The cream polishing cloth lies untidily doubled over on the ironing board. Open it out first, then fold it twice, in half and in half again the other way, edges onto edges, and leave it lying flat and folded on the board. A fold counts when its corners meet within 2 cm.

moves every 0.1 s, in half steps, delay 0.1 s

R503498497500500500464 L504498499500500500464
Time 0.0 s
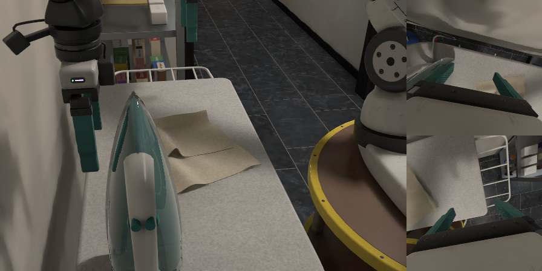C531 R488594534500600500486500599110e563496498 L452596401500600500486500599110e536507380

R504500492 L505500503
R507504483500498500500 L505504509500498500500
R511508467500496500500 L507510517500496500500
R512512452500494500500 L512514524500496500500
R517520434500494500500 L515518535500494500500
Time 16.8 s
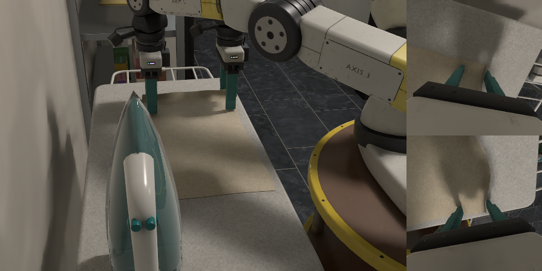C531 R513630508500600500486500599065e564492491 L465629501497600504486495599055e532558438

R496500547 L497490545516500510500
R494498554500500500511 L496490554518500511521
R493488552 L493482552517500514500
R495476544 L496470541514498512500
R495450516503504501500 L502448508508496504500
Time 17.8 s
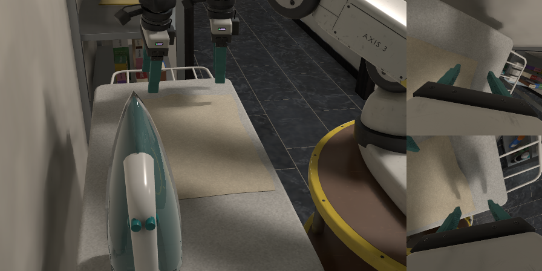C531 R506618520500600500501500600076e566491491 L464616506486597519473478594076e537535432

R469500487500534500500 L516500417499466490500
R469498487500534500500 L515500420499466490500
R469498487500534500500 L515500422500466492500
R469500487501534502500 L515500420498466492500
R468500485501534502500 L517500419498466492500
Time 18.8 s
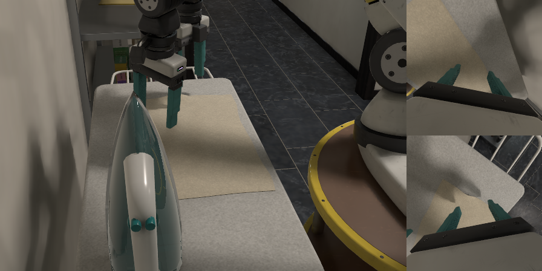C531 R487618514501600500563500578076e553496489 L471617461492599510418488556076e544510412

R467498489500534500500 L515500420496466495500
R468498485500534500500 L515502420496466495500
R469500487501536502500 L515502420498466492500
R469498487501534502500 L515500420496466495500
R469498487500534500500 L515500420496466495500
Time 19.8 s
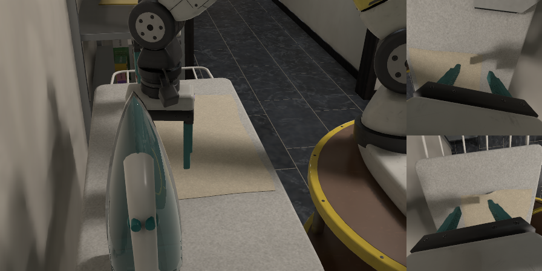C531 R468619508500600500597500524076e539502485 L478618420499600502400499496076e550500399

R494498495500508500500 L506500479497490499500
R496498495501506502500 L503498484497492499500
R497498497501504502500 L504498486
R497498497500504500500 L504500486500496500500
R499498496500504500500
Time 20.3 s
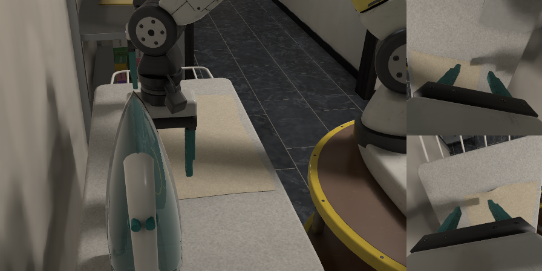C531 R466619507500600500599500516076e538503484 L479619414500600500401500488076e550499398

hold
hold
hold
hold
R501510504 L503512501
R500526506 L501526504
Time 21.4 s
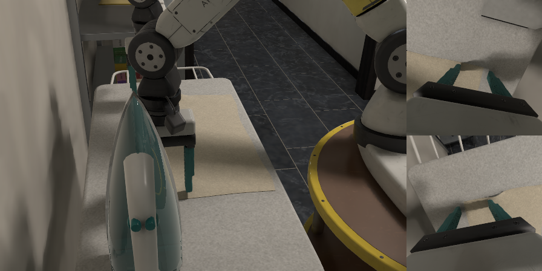C531 R465629509501600500599499514076e533508486 L478629415501600500401501486076e545504401

R503514497500500500487 L502516499500498500487e485512498
R504508499 L504508499
R504502499500500500475 L504504501500500500475
R506502498 L506504500
R506502500500500500463 L504502499501500502490
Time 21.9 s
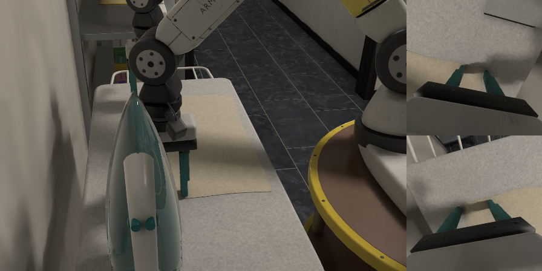C531 R466631509502600500599498514066e531510486 L479631415502600500401502486052e544505401

R503502497 L504502499500500500490
R503502497501500502490 L503504497500500500490
R504502499501500502490 L504502499500500500490
R502502499500500500490 L504502499498500501490
R504502499499500498490 L504502499500500500490
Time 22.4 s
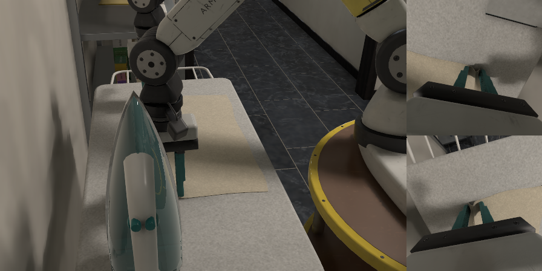C531 R467631510502600501599497514020e532509486 L480631415503600500401503486025e544505401

R504502499500500500493 L503502497500500500490
L503502497500500500490
hold
R501502497500500500500
R501502497500500500493 L501502497498500501494
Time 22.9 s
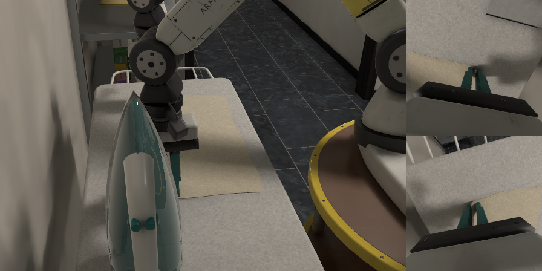C531 R467631510503600501599497514013e532509486 L481631415503600501401503486013e544505401

R501502497500500500493 L501502497498500501494
L503502497500500500495
hold
hold
hold
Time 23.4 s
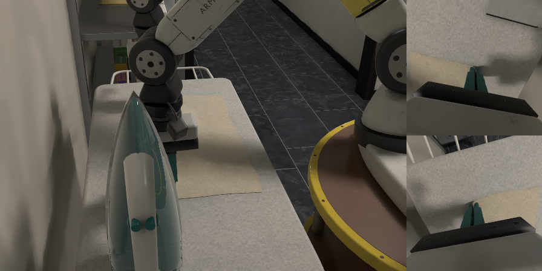C531 R467631510504600501599496514003e531509486 L480631415503600500401503486003e544505401

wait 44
R506500498 L504500499
R508488498501500502500 L508488498499500503500
R513472500499500504500 L512474498499500504500
R520460502499500504500 L519462500499500504500
R528458502499500504500 L526458502499500504500
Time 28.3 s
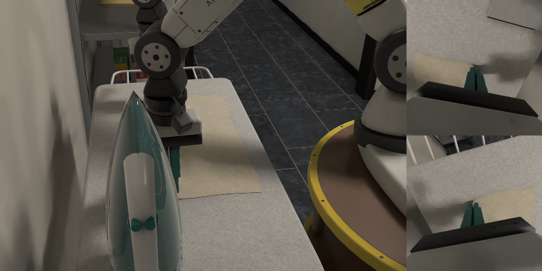C531 R469627510502600500599498514003e534507486 L482627415501600500401501485003e546503400

R534462502 L537464503
R539470504e535478504 L541472504
R537480503 L535480504
R528486502 L526486502
R515490500 L515492500
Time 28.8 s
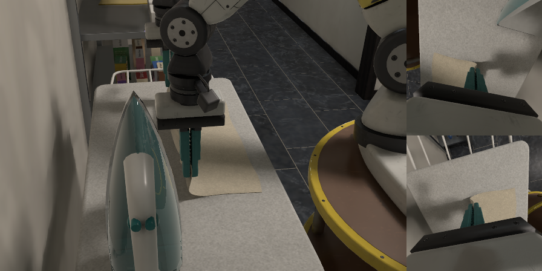C531 R477620511500600500599500514003e544499486 L490620417500600500401500486003e556495399

hold
R502498499 L502498499
hold
hold
hold
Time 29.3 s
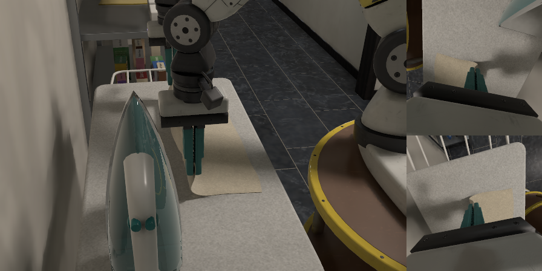C531 R478619511500600500599500514003e545499485 L492619417500600500401500486003e557494399

hold
hold
R517504501 L520504498
R535512504 L537512499
R544524507 L546526500
R546536507 L549536501
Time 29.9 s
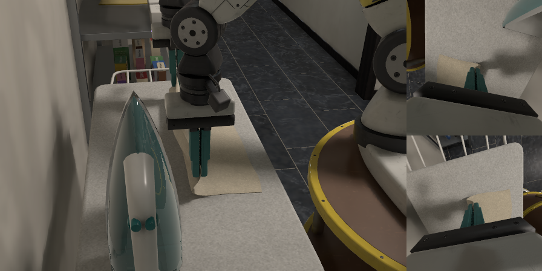C531 R482620512500600500599500514003e547498486 L495620417500600500401500486003e559493398

R547534504 L547534504
R545524505 L545524505
R539518504 L545522503
R530514503500498500540 L530522503501500497540
R519504500500498500540 L519508500502500499540
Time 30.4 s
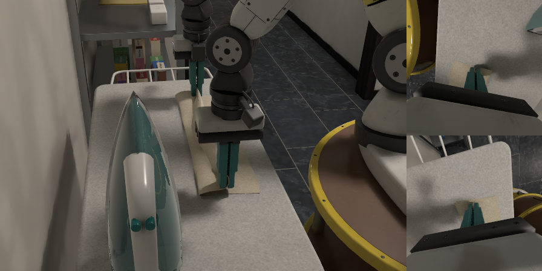C531 R494628513500600500599500514003e550497488 L507628418500600500401499486003e562492400

R508498500500500500540 L508498500500500500540
R502498499500502500540 L504498499500500500540
R502498499500500500539 L502498499500500500540
L501498497500500500539
hold
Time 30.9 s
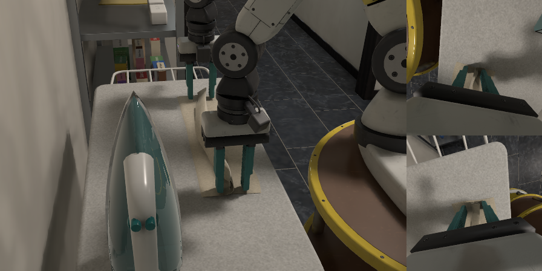C531 R496629514500600500599500515051e550497488 L510629419500600500401500486045e562492400

R501498497
R504498499 L506500500
R520498502 L521500502
R539498504 L539498504
R552498507 L552498505
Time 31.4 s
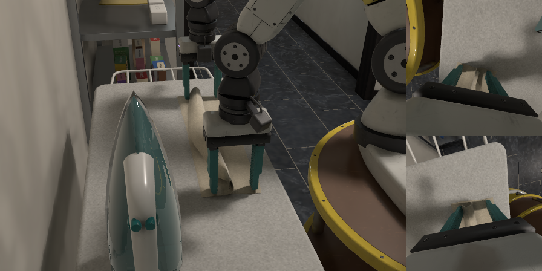C531 R497629514500600500599500515065e551496488 L511630419500600500401500486065e563492401

R559498507502500499511 L559498507500500500511
R559494507 L559494507
R554486506500500500500 L552486507
R530458503500498500500 L531458499500502500500
R503436497500494500500 L507432487500506500500
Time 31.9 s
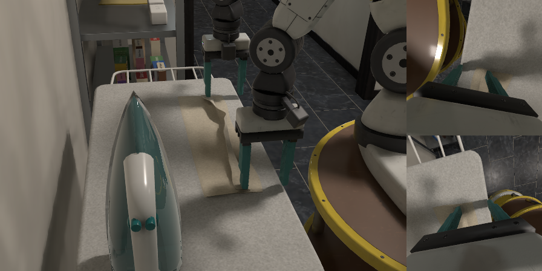C531 R511629516500600500599500515073e560492487 L525629421500600500401500485065e572488400

R489444493500482500500 L497436471500514500500
R486468494500470500500 L499454456500522500500
R488488495500466500500 L503470451499526498500
R491498497500466500500 L507478450499526498500
R492500494500466500500 L507480450500526500500
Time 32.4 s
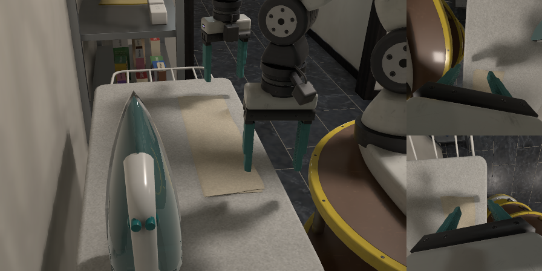C531 R510617515499600500594500534076e566488483 L526614413500600500400500501076e582482386

R492500494500466500500 L507482450500526500500
R492500494500464500500 L507482450498526501500
R492500494500464500500 L507482450498526501500
R492498496500466500500 L509482449500524500500
R491498497500466500500 L507482450500524500500
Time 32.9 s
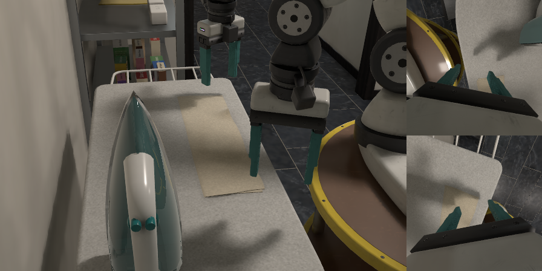C531 R507618514500600500577500564076e564489485 L528609399500600500404500526076e587480374

R492500494500466500500 L506480452500526500500
R492500494500466500500 L508480451500526500500
R492498494500466500500 L507482450498526501500
R492500494501466502500e499504511 L507482450498526501500
R492500496501466502500 L507482450500524500500
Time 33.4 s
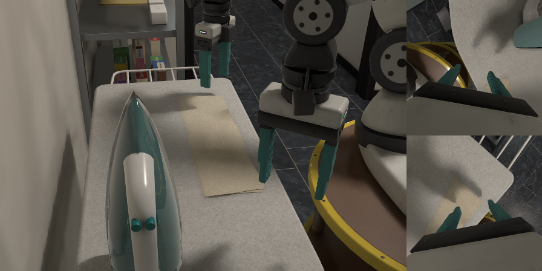C531 R504618513500600500555500584076e563490486 L529604387500600501412499547076e595480364

R492500496502466499500 L508480451499524498500
R490500495502466499500 L507480450497526499500
R490500495500466500500 L507482450498526501500
R492498496500466500500 L508482451500526500500
R492498494500466500500 L508482451500526500500
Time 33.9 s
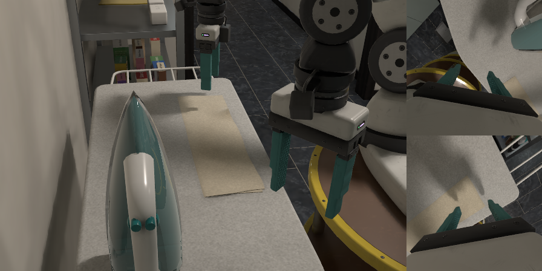C531 R501618512500600500521500598076e562491488 L531599372500600500428500569076e602480357

R492500496500468500500 L507482454500524500500
R493500498500472500500 L506484460500520500500
R495500497500478500500 L505488469498514501500
R499498496500486500500 L504492478498510501500
R499498498501492502500 L502496487500508500500
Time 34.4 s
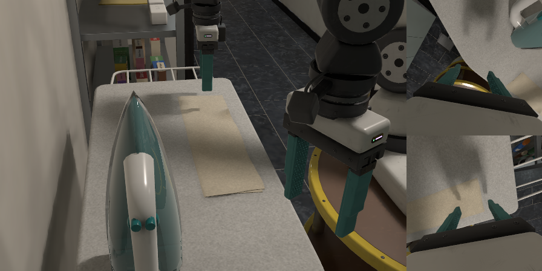C531 R499619512500600500493500600076e561492489 L532595360500600500443500582076e608481353

R499498498501494502500 L503496491
R501498497500494500500 L503496491500504500500
R502498499500494500500 L503496491
L503498495500502500500
hold
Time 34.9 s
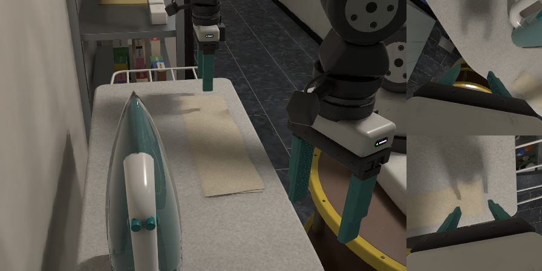C531 R498618511500600500486500599076e561492489 L532594357500600500448499585076e609481352

hold
hold
hold
L503500501
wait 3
R499514498498502501500
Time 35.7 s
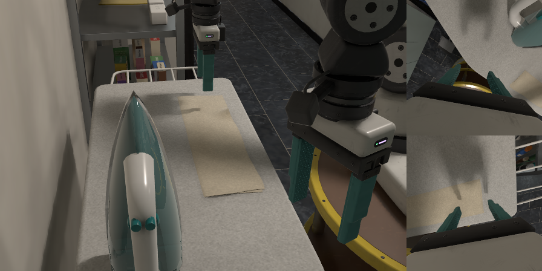C531 R498618511500600500486500599076e561492489 L532594358500600500448500586076e608481352

R499530498496504499500
R500538500496506499500
R502540499496508499500
R502534499
R503524501
